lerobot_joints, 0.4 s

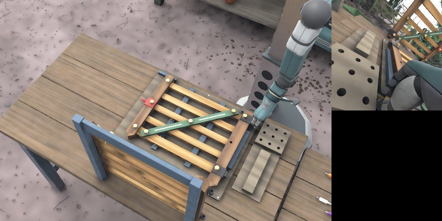R joints 96 60 126 -51 4, 33 -454 29, 3 -15 -99, -16 -98 14, 7, tips 15 31 124, 16 62 126, 6 43 74. Torso joints 797. Base. Camera 229 -1300 1397, -35 40 -85, 76 65 0
{"j1.pos": 95.6, "j2.pos": 60.5, "j3.pos": 125.9, "j4.pos": -51.5, "j5.pos": 4.4, "grip.pos": 7, "thumb_x.pos": 14.9, "thumb_y.pos": 30.6, "thumb_z.pos": 124.1, "index_x.pos": 15.6, "index_y.pos": 61.8, "index_z.pos": 125.6, "middle_x.pos": 6.1, "middle_y.pos": 43.5, "middle_z.pos": 74.4, "t1.pos": 796.6, "forward.pos": 0.0, "left.pos": 0.0, "turn_left.pos": 0.0}

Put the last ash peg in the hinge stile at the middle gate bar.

{"j1.pos": 95.7, "j2.pos": 61.4, "j3.pos": 125.2, "j4.pos": -51.5, "j5.pos": 4.4, "grip.pos": 8, "thumb_x.pos": 15.2, "thumb_y.pos": 30.6, "thumb_z.pos": 124.3, "index_x.pos": 15.4, "index_y.pos": 62.4, "index_z.pos": 125.7, "middle_x.pos": 6.1, "middle_y.pos": 43.9, "middle_z.pos": 74.4, "t1.pos": 796.3, "forward.pos": -0.1, "left.pos": 0.0, "turn_left.pos": 0.0}
